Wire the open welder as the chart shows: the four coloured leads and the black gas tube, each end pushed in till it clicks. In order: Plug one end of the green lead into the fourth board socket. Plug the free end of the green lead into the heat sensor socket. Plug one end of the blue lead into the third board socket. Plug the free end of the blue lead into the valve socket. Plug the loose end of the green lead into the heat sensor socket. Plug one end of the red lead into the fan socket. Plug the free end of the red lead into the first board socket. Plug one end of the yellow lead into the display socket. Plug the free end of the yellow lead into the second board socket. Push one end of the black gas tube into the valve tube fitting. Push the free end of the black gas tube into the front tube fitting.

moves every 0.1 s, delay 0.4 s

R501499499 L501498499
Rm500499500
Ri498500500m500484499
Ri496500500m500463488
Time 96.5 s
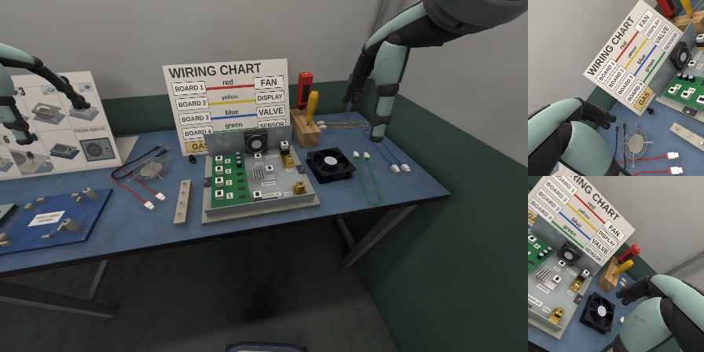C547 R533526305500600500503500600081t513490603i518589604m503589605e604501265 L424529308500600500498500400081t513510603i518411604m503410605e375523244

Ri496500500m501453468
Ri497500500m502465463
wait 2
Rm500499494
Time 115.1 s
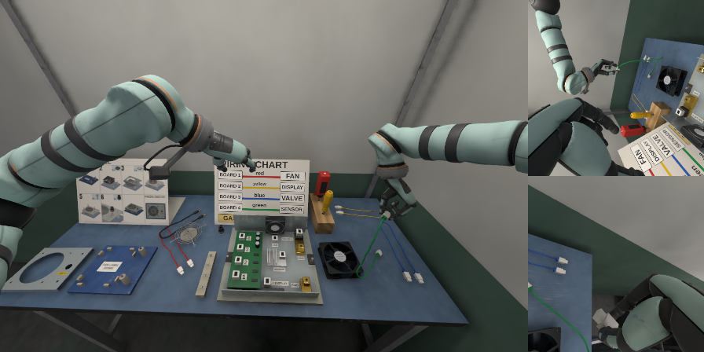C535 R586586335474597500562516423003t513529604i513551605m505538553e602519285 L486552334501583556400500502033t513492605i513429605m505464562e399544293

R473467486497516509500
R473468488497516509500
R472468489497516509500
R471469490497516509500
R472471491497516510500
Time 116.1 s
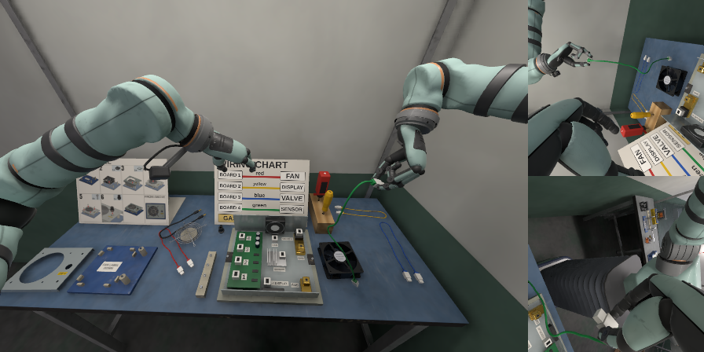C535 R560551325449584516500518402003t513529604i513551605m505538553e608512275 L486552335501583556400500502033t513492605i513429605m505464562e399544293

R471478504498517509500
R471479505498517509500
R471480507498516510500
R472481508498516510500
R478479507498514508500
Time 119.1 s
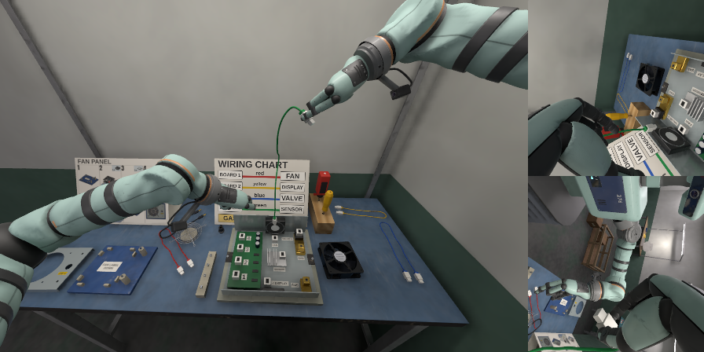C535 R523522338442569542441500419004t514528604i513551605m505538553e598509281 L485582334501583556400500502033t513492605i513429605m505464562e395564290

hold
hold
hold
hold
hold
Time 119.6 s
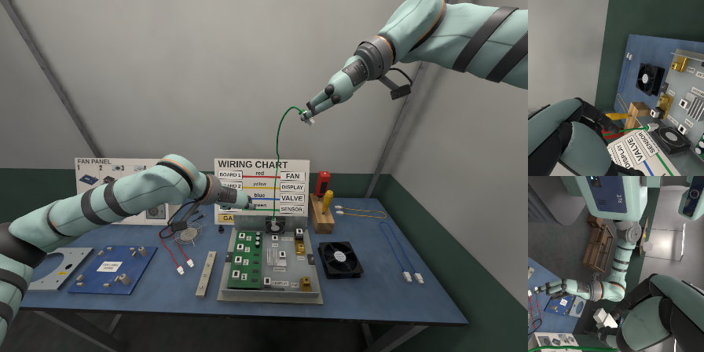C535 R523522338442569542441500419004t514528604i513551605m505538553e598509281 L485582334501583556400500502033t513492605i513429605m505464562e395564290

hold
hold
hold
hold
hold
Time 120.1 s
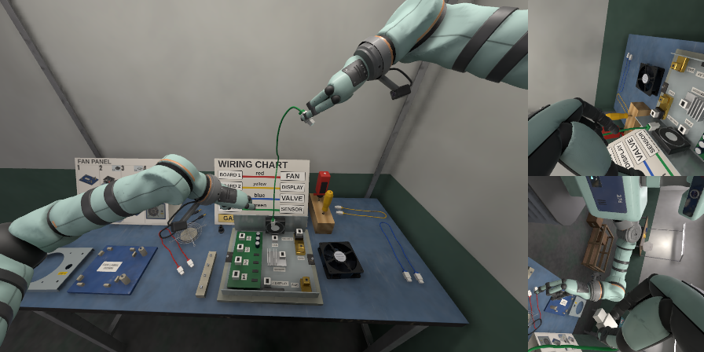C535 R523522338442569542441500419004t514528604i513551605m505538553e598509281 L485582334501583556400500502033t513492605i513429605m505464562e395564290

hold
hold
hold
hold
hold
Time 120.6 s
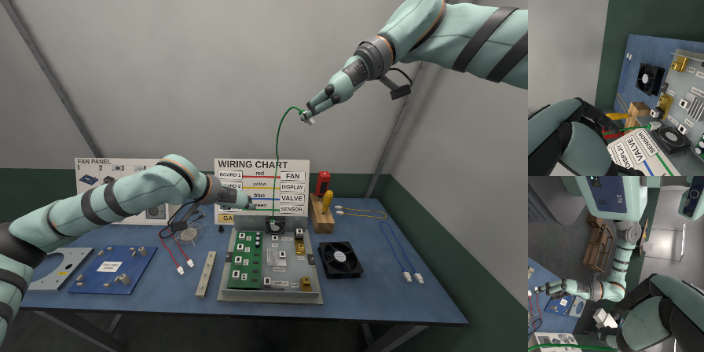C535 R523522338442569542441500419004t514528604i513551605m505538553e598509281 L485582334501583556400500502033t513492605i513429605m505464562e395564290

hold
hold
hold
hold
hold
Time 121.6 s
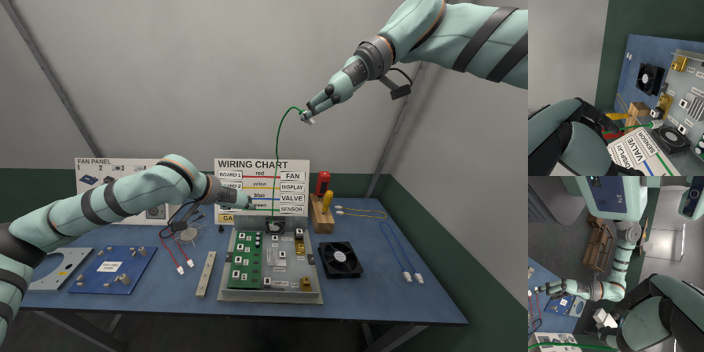C535 R523522338442569542441500419004t513528604i513551605m505538553e598509281 L485582334501583556400500502033t513492605i513429605m505464562e395564290

hold
hold
hold
hold
hold
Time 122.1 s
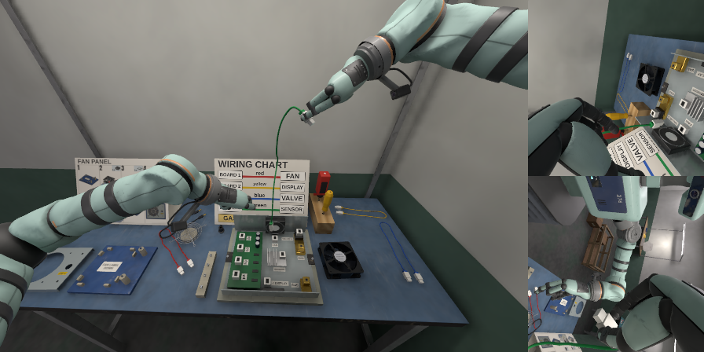C535 R523522338442569542441500419004t513528604i513551605m505538553e598509281 L485582334501583556400500502033t513492605i513429605m505464562e395564290

hold
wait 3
L507507501500500499500
L516516504500502499500
L523524506500503499500
L527530507500504498500e523530507
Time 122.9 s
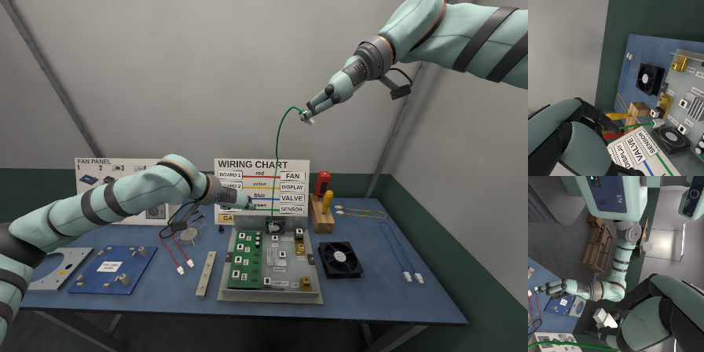C535 R523522338442569542441500419004t513528604i513551605m505538553e598509281 L485582334501583556400500502033t513492605i513429605m505464562e395564290

L528532506500504498500e524531505
L526530505500504498500e524526504
L523525504500503498500
L517519503500503499500
L509509501
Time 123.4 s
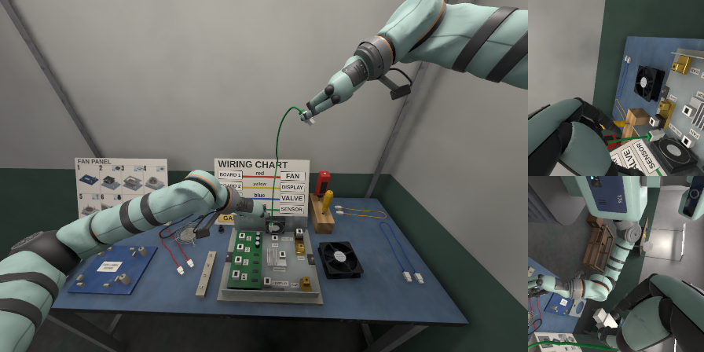C535 R523522338442569542441500419004t513528604i513551605m505538553e598509281 L497597338507583555400503508033t513492605i513429605m505464562e405576293

hold
L500499499
hold
Rt500518493
hold
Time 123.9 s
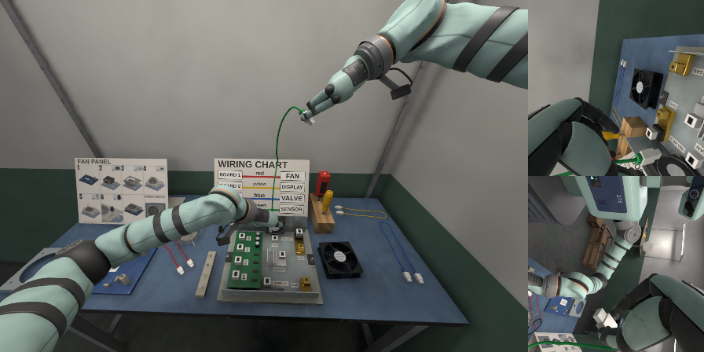C535 R523522338442569543441500419004t513528604i513551605m505538553e598509281 L505605340510583555401504512033t513492605i513429605m505464562e412582294

hold
hold
hold
L501504502499500501500t500498500i500502500
L502509506497501502500t500495500i500505500
Rt503518493 L503512509496502502500t500498500i500502500
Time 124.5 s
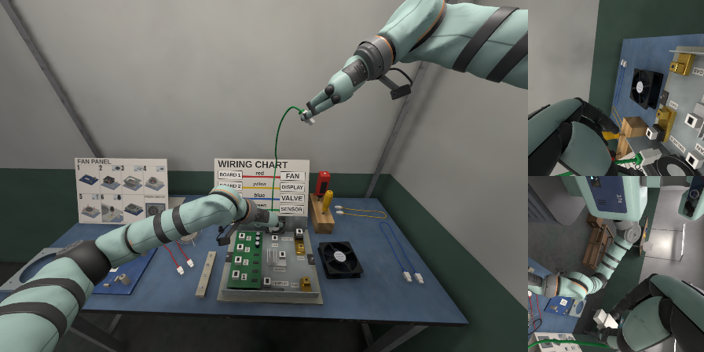C535 R523522338442569542441500419004t512528604i513551605m505538553e598509281 L505606340510583555401504512033t513492605i513429605m505464562e412583294

L503514509496501503500t500496500i500505500
L503513508497501503500t500496500i500505500
L502510506
L501507504t500496500i500505500
L500505502t500496500
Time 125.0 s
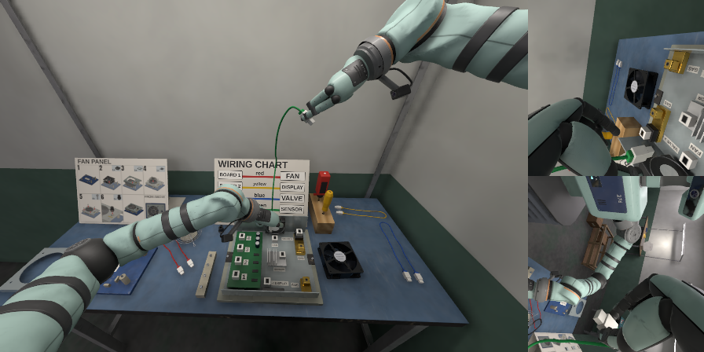C535 R523522338442569543441500419004t512528604i513551605m505538553e598509281 L506612344508586550401501514028t513489605i513433605m505464562e416583296

L499502500t500498500i500501500
Lt500492498i500508498m500500499
Lt499498500i499501500m500499500
L500498499t500495499i500505499m500500499
Lt501488497i502511497m500500498
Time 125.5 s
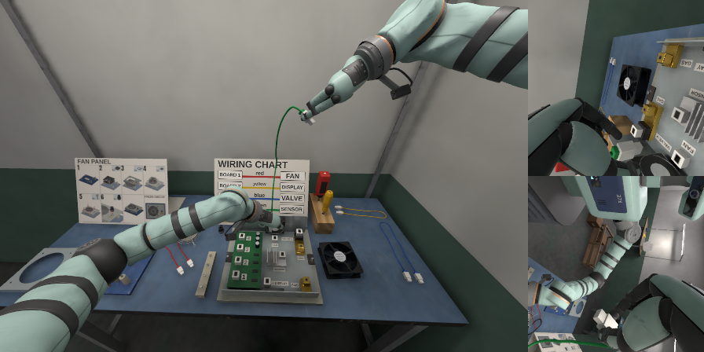C535 R523522338442569543441500419004t512528604i513551605m505538553e598509281 L507616347507587549401500514020t513484605i513439605m505464562e418584296

Lt500497500i500503500m500500501
Lt499499501i499500501
Lt499501502i499498502
Lt500498501i500502501
Rt504518494 Lt500495500i500504500
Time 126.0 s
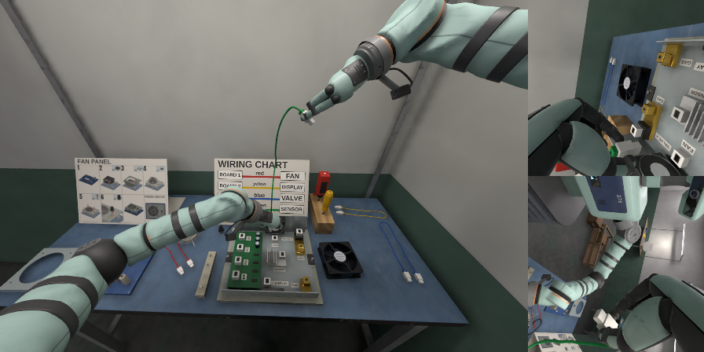C535 R523522338442569542441500419004t512528604i513551605m505538553e598509281 L507616347507587549401500514004t514473603i514449603m505463561e418584296

Lt500494500i500505500
Lt500494500i501505500
Lt500495499i501504499
Lt502484494i503516494m500500498
Lt503474488i505525488m500500497
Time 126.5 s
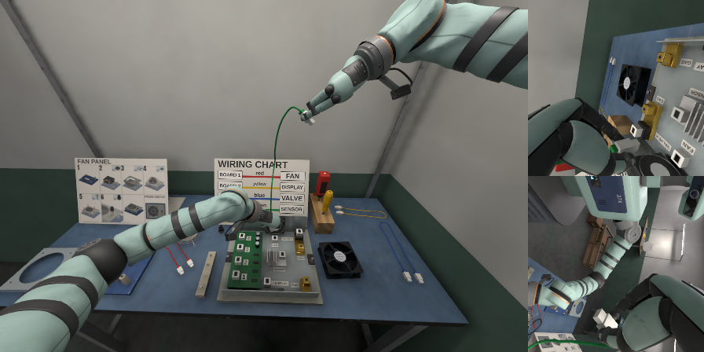C535 R523522338442569542441500419004t514528604i513551605m505538553e598509281 L507616347507587549401500514003t513472605i513449605m505463563e418584296

Lt503472486i505527486
Lt503472487m500500497
Lt503473487
Lm500500497
Rt501518493i503482493
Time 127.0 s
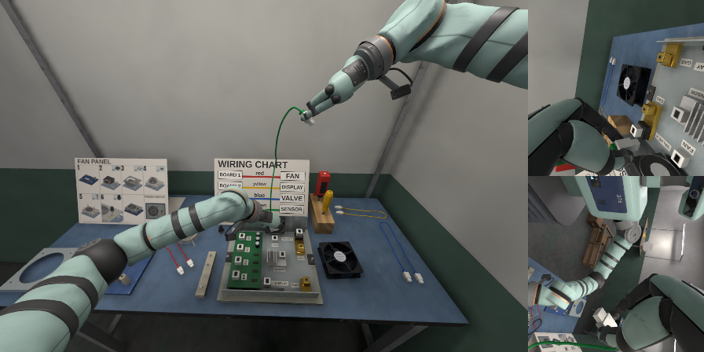C535 R523522338442569542441500419004t514528605i513551605m505538553e598509281 L507616347507587549401500514000t513469604i513451605m505463561e418584296

R500500498 L499497499499499500500
R506509498498502496500 L499487497497497500500m500500497
R513519498496503492500e502498497 L499474494494494499500
R518530498495505489500 L498462492490491498500
R522537498494506486500 L497455490488489498500m500500498
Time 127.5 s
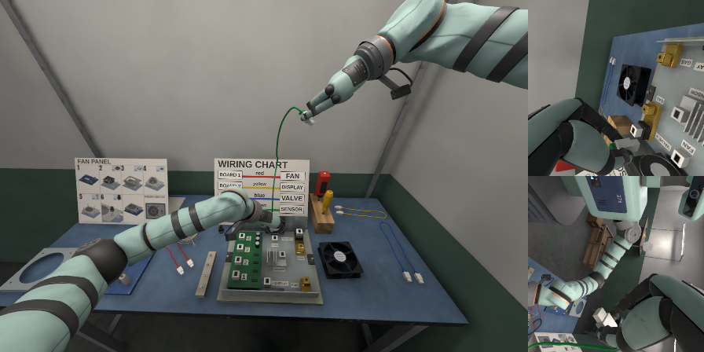C535 R523523338442569543441500419004t514528605i513551605m505538553e598509281 L507616347507587548401500514000t513469604i513451605m505463557e418584296

R523539498494507485500 L496452489487489499500
R521539498494507485500 L497450490487489498500
R519539498495508485500 L497450491487488497500
R518539498496509485500 L497451492487489498500
R514539497498510485500 L497451491488490498500
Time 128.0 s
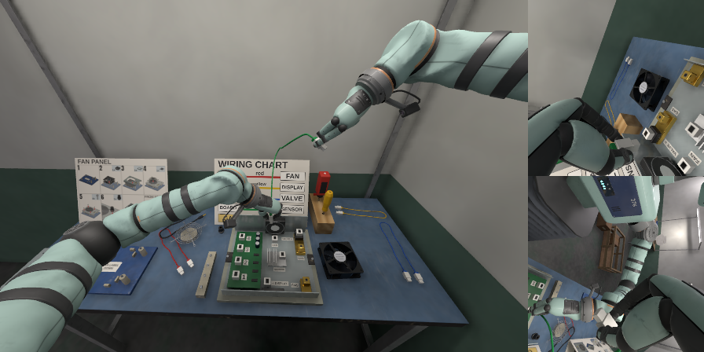C535 R534541338462584540434506425004t514528604i513551605m505538553e602509279 L505596342503595532400504496000t513469604i513451605m505463554e416570301

R510540497499510486500e497499502 L497450490488490497500
R505540496501511487500 L497449490488490497500
R500540494503513488500 L496449490489490497500
R494538493504514491500 L495450489490491497500
R488535493506514495500 L494451488490492497500
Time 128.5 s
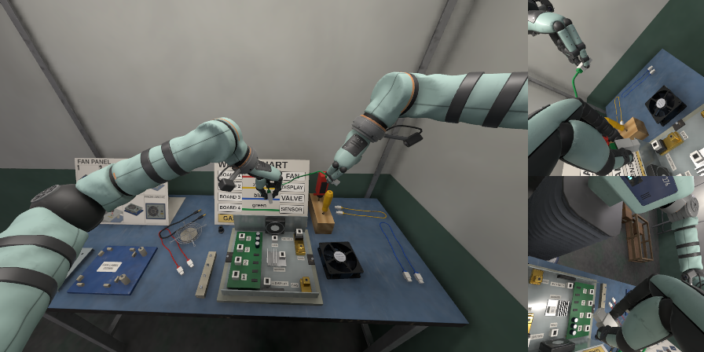C535 R544565337494592538425521437004t514529604i513551605m505538553e603510278 L504569337503600509404505474000t513469604i513451605m505463554e416550303

R480531493508514498500 L495451489490493497500
R472525493509514502500t500518493 L496450490490493497500
R464518493508513506500 L496451490490494498500
R460510492508512509500 L495452490491494498500
R459502490508511511500e462477503 L496459492493495498500
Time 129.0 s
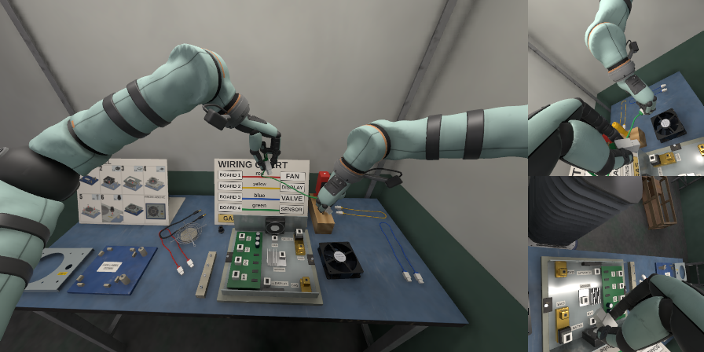C535 R541586335518588545416537461004t514529604i513551605m505538553e600510281 L502542331509599490410504457000t512469604i513451605m505463554e416531301

R459494487506510511500e458472498 L497469493495497498500
R461484483504508511500e476484497 L498483495498498499500
R462476479503506511500e514516507
R464472479503505510500e536546520
R469469482503506510500e530558525
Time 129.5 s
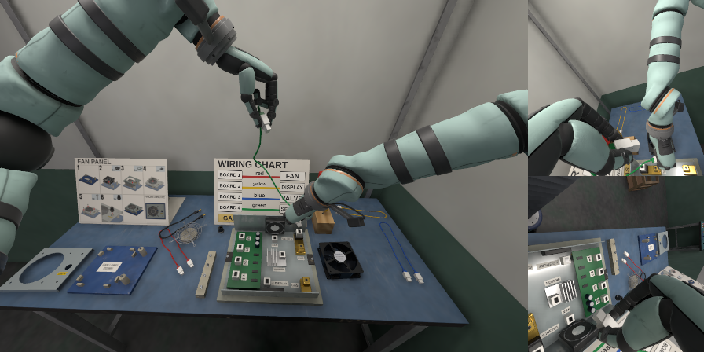C535 R520591331516584552404526487003t513529604i513551605m505538553e582500283 L501519326514596476414500448000t512469604i513451605m505463554e420517296

R472471484503506510500e515560526
R473478486503505510500e502554524
R478492494502504508500e494546520
R483507502502503505500t501514495i502486495e491542516
R491524511501501503500t501505499i501495499e496549512
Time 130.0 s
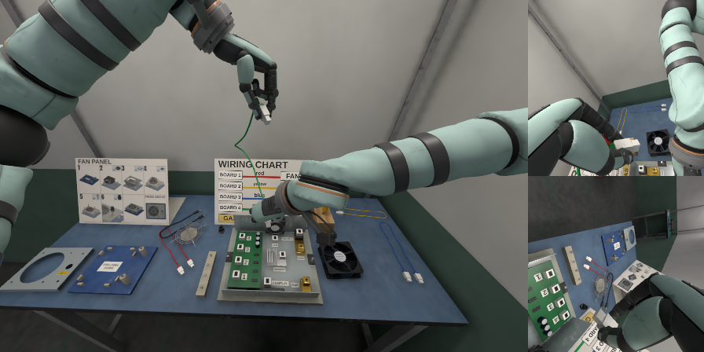C535 R500576320506583556400509498003t513529604i513551605m505538553e590520292 L501518326515596476415500448000t512469604i513451605m505463554e420516296

R497535518t500499500i500501500e499558508
R500534518t500499500i500501500e498554504
R501527515t500501500i500499500e499539500
R501515508t500501500i500499500
Rt500497500i500503500
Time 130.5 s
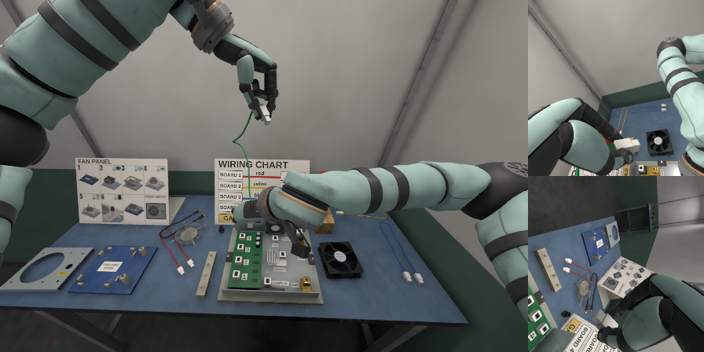C535 R492584324501582557400500502005t513527605i513553606m505538553e588547300 L501518326515596476415500448000t512469604i513451605m505463554e420516297

Rt500489499i500510499m500499504
Rt500483499i500516499
Rt500483500i500516500m500499507
Rt500489500i500509500m500500505
Rt500495500m500500505
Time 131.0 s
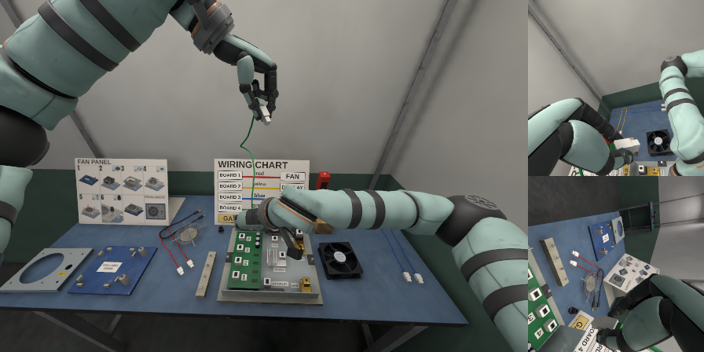C535 R492592328501582557400500502011t512523605i513557606m505537553e588557300 L501518326515596476415500448000t512469604i513451605m505463554e420516296

hold
hold
hold
hold
hold
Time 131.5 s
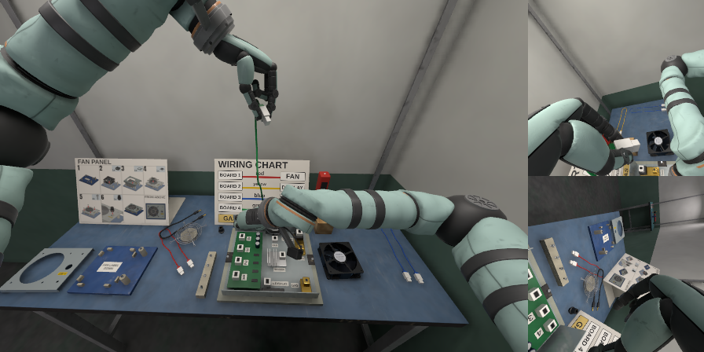C535 R492592328501582557400500502034t512507604i513571605m505537561e588557300 L501518326515596476415500448000t512469604i513451605m505463554e420516296

hold
hold
hold
hold
hold
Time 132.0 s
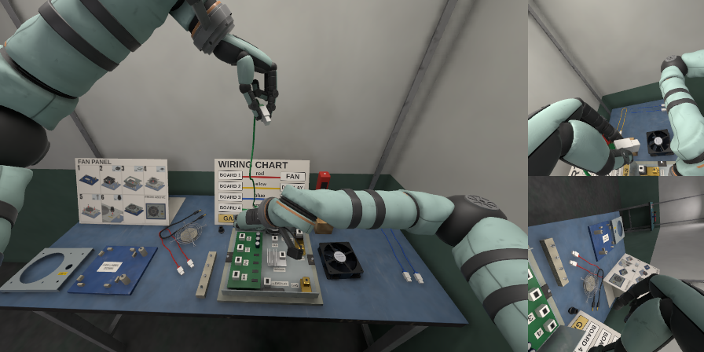C535 R492592328501582557400500502034t512507604i513571605m505537562e588557300 L501518326515596476415500448000t512469604i513451605m505463554e420516296

hold
hold
hold
hold
hold
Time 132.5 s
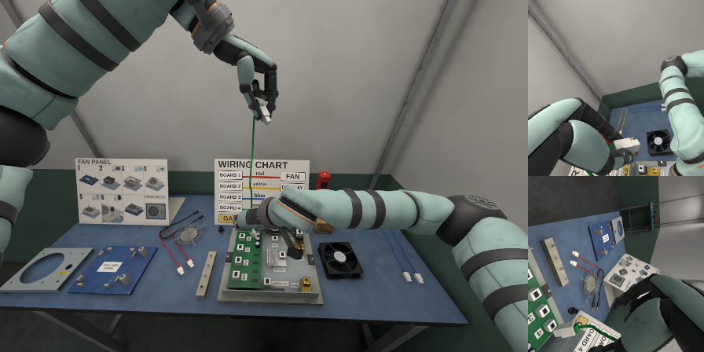C535 R492592328501582557400500502034t512507604i513571605m505537562e588557300 L501518326515596476415500448000t512469604i513451605m505463554e420516296

hold
hold
Lt505473487m500500499
hold
hold
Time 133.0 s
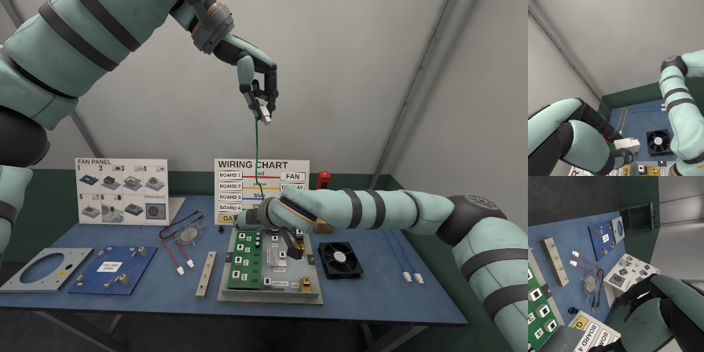C535 R492592328501582557400500502034t512507604i513571605m505537562e588557300 L501518326515596476415500448000t512469604i513451605m505463554e420516296

hold
hold
hold
hold
hold
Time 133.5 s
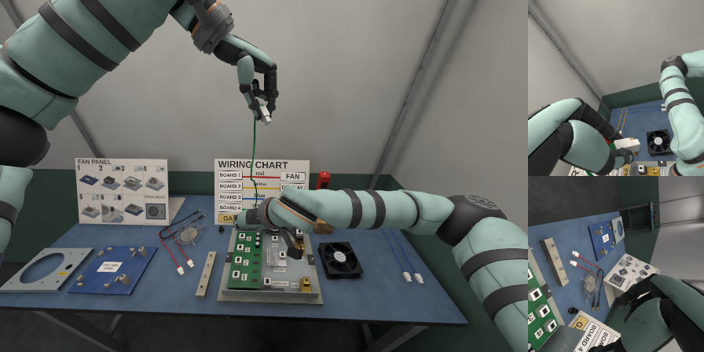C535 R492592328501582557400500502034t512507604i513571605m505537562e588557300 L501518326515596476415500448000t513469604i513451605m505463553e420516296

hold
hold
hold
hold
hold
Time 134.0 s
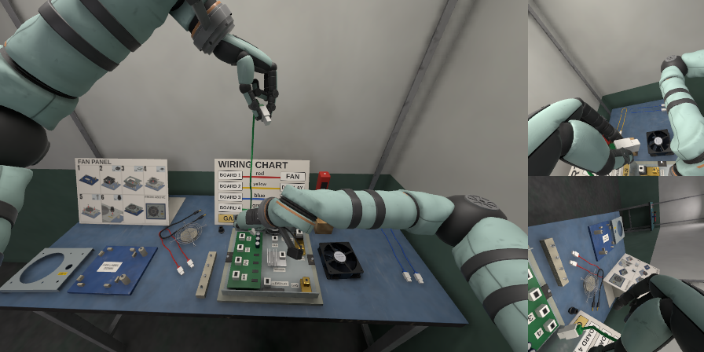C535 R492592328501582557400500502034t512507604i513571605m505537562e588557300 L501518326515596476415500448000t513469604i513451605m505463553e420516296

hold
hold
hold
hold
hold
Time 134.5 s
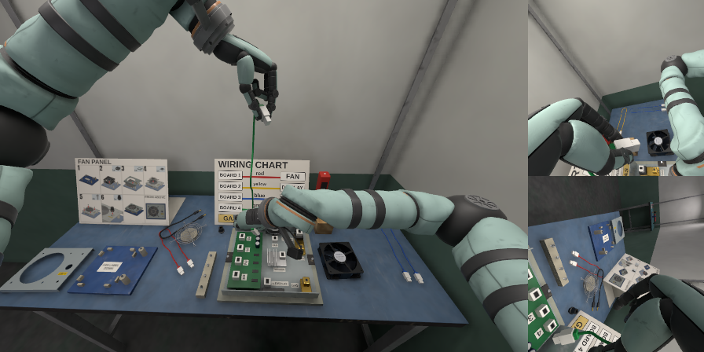C535 R492592328501582557400500502034t512507604i513571605m505537562e588557300 L501518326515596476415500448000t513469604i513451605m505463553e420516296

R498502501502502496500
R496506502503504491500
R494510503503505488500
R493513503504506485500
R492514503504507484500
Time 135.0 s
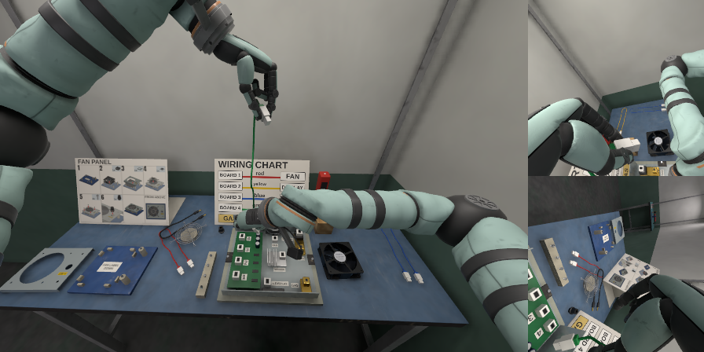C535 R492592329504581558400502504034t512507604i513571605m505537562e586556301 L501518326515596476415500448000t513469604i513451605m505463553e420516296

R491513504504507484500
R493510503504505486500
R496507501503504490500
R498503500502502495500
R500500499
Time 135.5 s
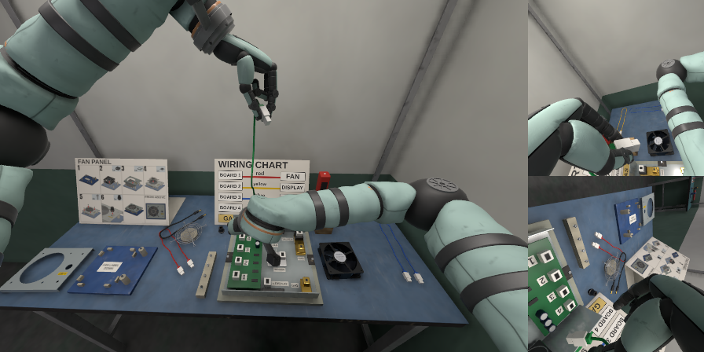C535 R489600331532572561406529516034t512507604i513571605m505537562e569550305 L501518326515596476415500448000t513469604i513451605m505463553e420516296

hold
R502499499500500500500
R501498499
hold
hold
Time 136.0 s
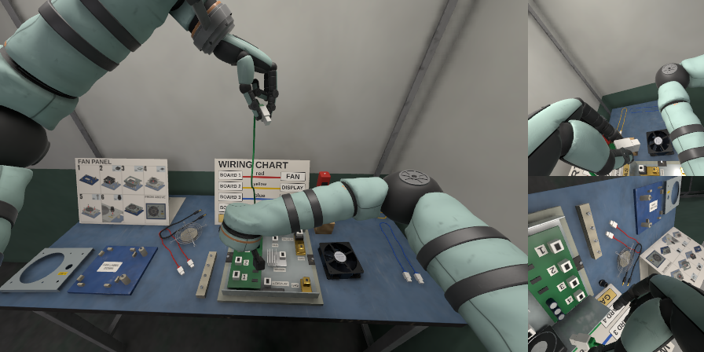C535 R488602332541567562409537520034t512507604i513571605m505537562e562548305 L501518326515596476415500448000t513469604i513451605m505463553e420516296

hold
hold
hold
hold
hold
hold
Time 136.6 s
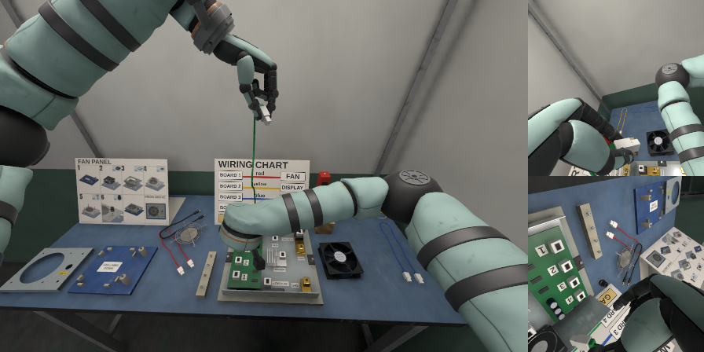C535 R488602332541567562409537520034t512507604i513571605m505537562e562547305 L501518326515596476415500448000t513469604i513451605m505463553e420516296

hold
hold
hold
hold
hold
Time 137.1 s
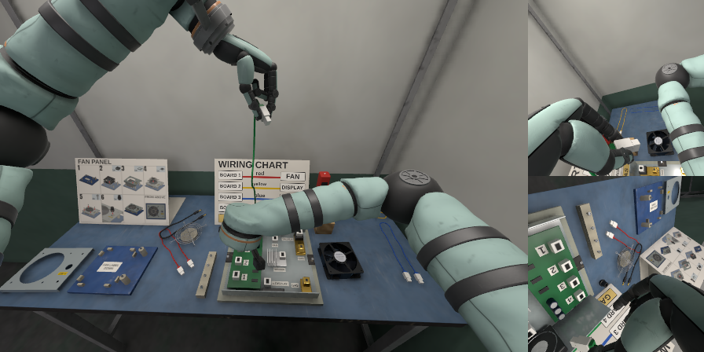C535 R488602332541567562409537520034t512507604i513571605m505537562e562548305 L501518326515596476415500448000t513469604i513451605m505463553e420516296

hold
hold
hold
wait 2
R503502503501501499500t500502500i500499500
R506505508501501498500t500504500i500497500
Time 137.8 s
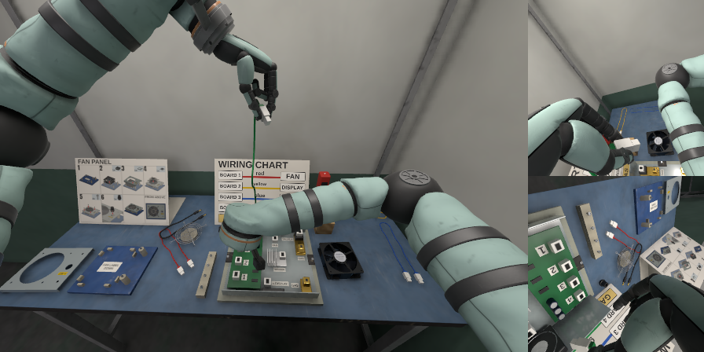C535 R488602332541567562409537520034t512507604i513571605m505537562e562548305 L501518326515596476415500448000t513469604i513451605m505463553e420516296

R508507512501501498500t500505500i500496500e502502500
R509508515502501497500t501512499i501489499m500500498
R510508515502501497500t500503500i500496500m500500501
R509508513502501498500t500507499i500493499m500500499
R508507510t499499500i499500500m500500501
R507506507501500499500t500502500i500497500
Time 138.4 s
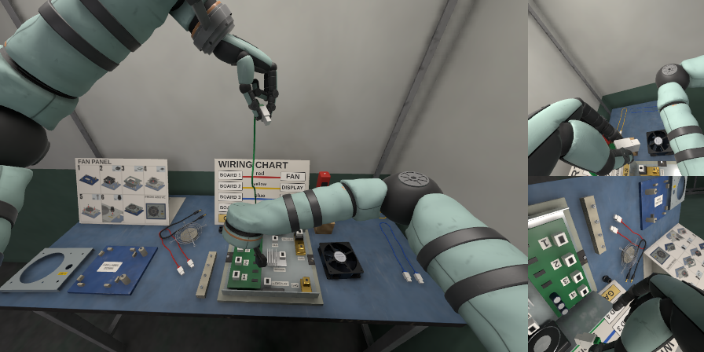C535 R491605337544564562411540522028t513511604i513568605m505537562e563548305 L501518326515596476415500448000t513469604i513451605m505463553e420516296

R505504505t501510499i501490499m500500499
R503502503t500500501i500500501m500500501
Rt501509499i501492499m500500499
R501499499t499497501i499503501m500500501
Rt499501500i499499500
